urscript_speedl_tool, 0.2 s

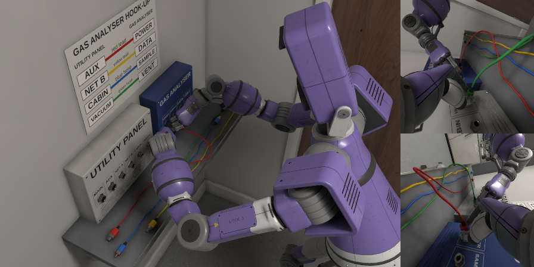R -101 1003 1114, -62 73 28, -39 2 -92, 6, tips 19 32 123, 16 62 125, 7 45 62, -10 43 55. L -164 1002 1000, -58 73 36, -55 -2 -84, 2, tips 19 -35 124, 16 -60 125, 7 -45 63, -10 -43 56. Base. Camera 1108, 0 68 73, 100 0 0

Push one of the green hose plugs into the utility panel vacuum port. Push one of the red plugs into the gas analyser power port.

speedl(in_tool([0.015, 0.009, -0.015, 0.00, 0.00, 0.00]), a=5) # right
rq_move(255) # right
set_thumb([0.000, 0.000, 0.000]) # right
set_index([0.000, 0.000, 0.000]) # right
set_middle([0.000, 0.000, 0.000]) # right
set_ring([0.000, 0.000, 0.000]) # right
speedl(in_tool([0.014, -0.010, -0.022, 0.00, 0.00, 0.00]), a=5) # left
rq_move(255) # left
set_thumb([0.000, 0.000, 0.000]) # left
set_index([0.000, 0.000, 0.000]) # left
set_middle([0.000, 0.000, 0.000]) # left
set_ring([0.000, 0.000, 0.000]) # left
set_base([0.002, 0.000, 0.00])
